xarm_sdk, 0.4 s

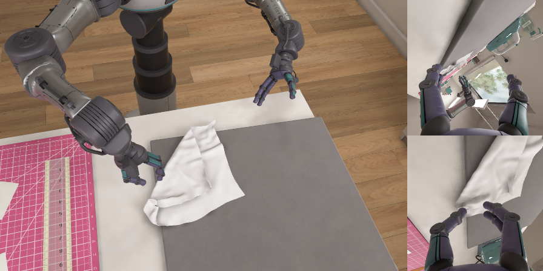R 352 -456 932, 34 15 -93, 59 73 34, 22, tips 0 -17 96, 8 16 97, -8 16 97. L 466 -133 921, 23 -93 -29, 74 -3 67, 83, tips 0 50 95, 8 -49 96, -8 -49 96. Camera 583 -679 1510, -28 51 -82, 85 52 3
right.set_servo_cartesian([351.9, -455.7, 932.1, 159.7, 9.1, 137.4])
right.set_gripper_position(223)
right.move_thumb(0.0, -17.1, 96.0)
right.move_index(7.6, 16.1, 96.6)
right.move_middle(-7.6, 16.0, 96.6)
left.set_servo_cartesian([465.8, -132.7, 920.9, 113.5, 42.7, 30.5])
left.set_gripper_position(850)
left.move_thumb(0.0, 50.1, 95.4)
left.move_index(7.6, -49.4, 96.5)
left.move_middle(-7.6, -49.4, 96.5)

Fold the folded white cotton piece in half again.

right.set_servo_cartesian([354.6, -458.7, 931.6, 160.4, 6.8, 123.0])
right.set_gripper_position(399)
right.move_thumb(0.0, -25.3, 96.0)
right.move_index(7.6, 24.3, 96.6)
right.move_middle(-7.6, 24.3, 96.6)
left.set_servo_cartesian([465.9, -132.7, 920.9, 113.5, 42.7, 30.5])
left.move_index(7.6, -49.3, 96.5)
left.move_middle(-7.6, -49.3, 96.5)
